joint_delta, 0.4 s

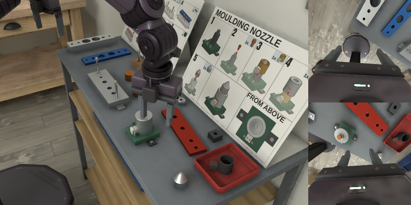R joints 18 139 -73 104 -34 35 -104, 152 -650 122, 0 0 -100, 12 -99 0, 60. L joints 115 8 -106 108 -71 19 -170, 374 -32 129, 0 0 -100, 0 -100 0, 110. Torso joints 720. Base. Camera -350 -953 611, 68 42 -60, 53 -85 1

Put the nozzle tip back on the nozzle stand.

R458474461437564529335494 B500500500
